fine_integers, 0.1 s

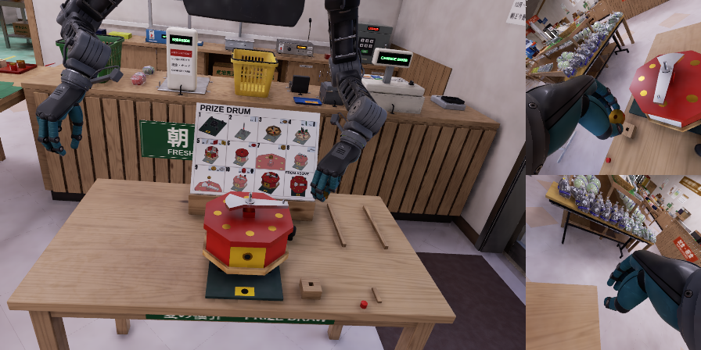R 387 -342 1142, 0 0 -100, 92 -38 0, 22, tips 15 29 124, 24 66 126, 7 65 125, -10 41 66. L 319 270 1063, 0 -3 -100, -81 59 -2, 23, tips 15 -26 124, 24 -65 125, 6 -62 125, -10 -42 56. Base. Camera 1110 122 1516, -88 -1 -47, -7 99 10
38655,-34154,114190,-26108,-17467,-23,2197,1512,2858,12416,2357,6574,12572,672,6535,12518,-987,4051,6567,31875,27026,106267,14221,-27845,391,2285,1494,-2598,12408,2446,-6521,12523,598,-6244,12507,-995,-4226,5637,0,0,0

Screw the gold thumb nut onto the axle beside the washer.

38662,-34149,114192,-26106,-17466,-32,2196,1511,2868,12416,2355,6579,12571,671,6541,12515,-986,3975,6525,31104,21323,106881,12334,-28629,512,831,1742,-4294,11965,2260,-5491,12231,573,-5419,12195,-994,-4277,5583,-1,2,-4
